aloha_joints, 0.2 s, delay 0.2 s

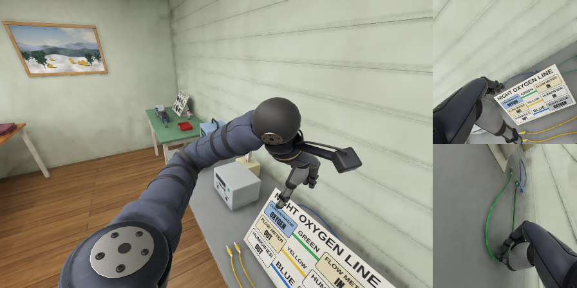R joints 39 26 -45 41 87 -33 -96, 661 -281 15, 40 -18 -90, 42 91 0, 0, tips 15 38 124, 16 56 125, 7 44 74, -10 41 66, -22 39 59. L joints 73 51 -36 133 71 -115 62, 430 218 503, 0 0 -100, -100 0 0, 96, tips 15 12 123, 21 -106 124, 4 -106 125, -13 -107 122, -28 -104 102. Torso joints 856. Base. Head 55 28. Camera 102 75 796, 51 72 -47, 82 -57 0
[1.272, 0.892, -0.626, 2.320, 1.233, -2.008, 1.081, 1.00, 0.015, 0.012, 0.123, 0.021, -0.106, 0.124, 0.004, -0.106, 0.125, -0.013, -0.107, 0.122, -0.028, -0.104, 0.102, 0.677, 0.457, -0.781, 0.723, 1.524, -0.574, -1.668, 0.00, 0.015, 0.038, 0.124, 0.016, 0.056, 0.125, 0.007, 0.044, 0.074, -0.010, 0.041, 0.066, -0.022, 0.039, 0.059, 0.856, 0.000, 0.000, 0.000, 0.961, 0.490]

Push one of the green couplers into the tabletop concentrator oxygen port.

[1.273, 0.892, -0.626, 2.320, 1.233, -2.008, 1.081, 1.00, 0.015, 0.012, 0.123, 0.021, -0.106, 0.124, 0.004, -0.106, 0.125, -0.013, -0.107, 0.122, -0.028, -0.104, 0.102, 0.652, 0.519, -0.809, 0.795, 1.427, -0.525, -1.416, 0.00, 0.015, 0.038, 0.124, 0.016, 0.056, 0.125, 0.007, 0.044, 0.074, -0.010, 0.040, 0.065, -0.021, 0.039, 0.059, 0.856, 0.000, 0.000, 0.000, 0.960, 0.491]
